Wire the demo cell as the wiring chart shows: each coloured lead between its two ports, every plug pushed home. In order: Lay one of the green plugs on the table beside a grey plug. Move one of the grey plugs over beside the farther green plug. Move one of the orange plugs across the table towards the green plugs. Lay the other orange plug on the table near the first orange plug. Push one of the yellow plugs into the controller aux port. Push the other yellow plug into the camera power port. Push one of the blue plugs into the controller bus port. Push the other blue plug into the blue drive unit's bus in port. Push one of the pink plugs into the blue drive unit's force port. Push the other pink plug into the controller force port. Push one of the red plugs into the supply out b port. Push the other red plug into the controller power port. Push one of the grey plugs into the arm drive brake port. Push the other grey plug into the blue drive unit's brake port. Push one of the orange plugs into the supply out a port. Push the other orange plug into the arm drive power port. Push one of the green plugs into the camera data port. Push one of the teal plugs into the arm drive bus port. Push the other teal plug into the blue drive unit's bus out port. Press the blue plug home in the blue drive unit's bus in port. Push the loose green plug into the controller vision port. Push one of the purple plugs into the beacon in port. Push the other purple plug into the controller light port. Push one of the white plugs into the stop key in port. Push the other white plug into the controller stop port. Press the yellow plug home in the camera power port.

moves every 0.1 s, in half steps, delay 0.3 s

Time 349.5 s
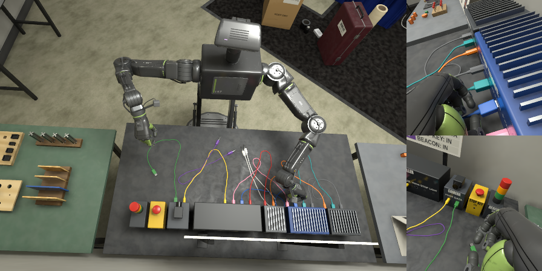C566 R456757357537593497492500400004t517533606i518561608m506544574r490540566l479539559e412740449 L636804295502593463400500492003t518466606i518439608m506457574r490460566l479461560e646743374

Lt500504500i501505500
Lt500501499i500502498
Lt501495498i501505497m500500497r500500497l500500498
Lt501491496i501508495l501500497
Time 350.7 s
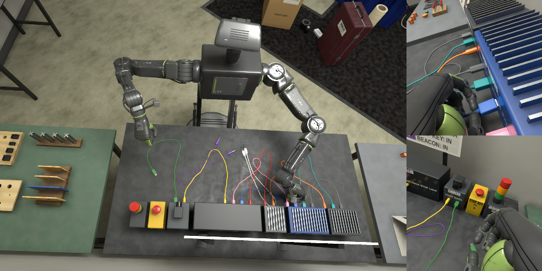C566 R456757357537593497492500400004t517533606i518561608m506544574r490540566l479539559e412740449 L635805295503593463400500492000t518462605i522447608m506456568r490460561l479460555e646744374

L501494496
L500496490500492500500m500499498r500499499l500499499
L501496483500484500500t501494497l500499499
L498496483m500499499r499499499
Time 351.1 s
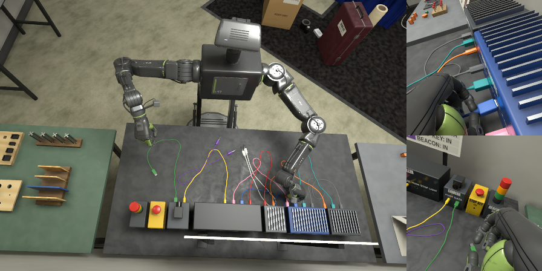C566 R456757357537593497492500400004t517533606i518561608m506544574r490540566l479539559e412740449 L635805295503593463400500492000t517462605i519447608m506456564r490459557l478459552e646744374

L497496488497496500500i500506497r499499499
hold
Lt503495498r500499499
R497502498500502500500 Lt503495498
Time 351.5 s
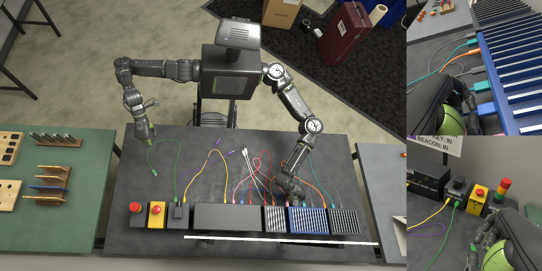C566 R456757358537593497492500400004t517533606i518561608m506544574r490540566l479539559e412740449 L636804294506593464401500485000t516462605i520447608m506455563r490458556l478458551e642744372

R482514494500510500500 L501498498t503497499i501503498m500500502r500500502l500501501
R463530486500520500500 L504500505t503502500i500497499m500501504r500501504l501501503
R445544480500530500500e508528516 L502500507t502505501i499493500m500501509r500502508l501503506
R433554478500538500500 L501496508t502506502m500500506r500501505l501502507
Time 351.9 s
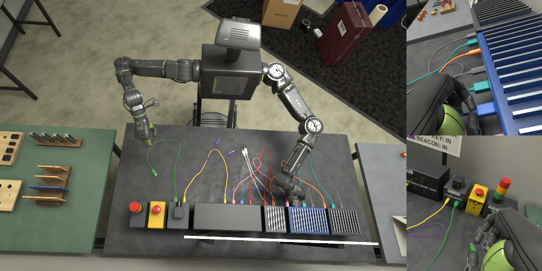C566 R455758358537593497491500400004t517533606i518561608m506544574r490540566l479539559e412740449 L636804294506593463401500484000t515462605i519446608m506455563r490457556l478458551e642744372

R424560477498544499500 L502482514i499495501m500499504
R417566476500548500500 L504468524500502500500t501504501i500498500m500500502r500500502
R416568475500550500500 L508458539500510500500t500501500m500500502r500500502l500500501
R417568473499548502500 L514452551500520500500m500500502r500500502l500500501
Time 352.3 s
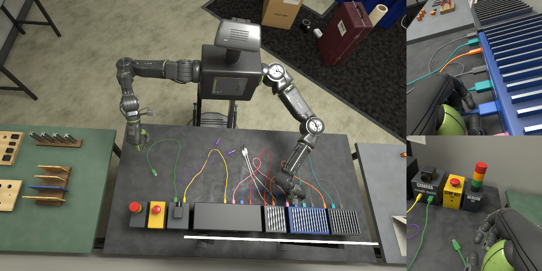C566 R442768352535593488467501406004t517533606i518561608m506544574r490540566l479539559e413745452 L636804295506593463401500485003t518466606i518440608m506456570r490459563l479461558e644744373

R421564474499546502500 L523452568500534500500i500501500m500500502e579464571
R429556478500542500500 L531456585502546501500r500501501
R442544483500534500500e492482478 L540464602502556501500
R457534487499526502500e493484477 L544472613500562500500
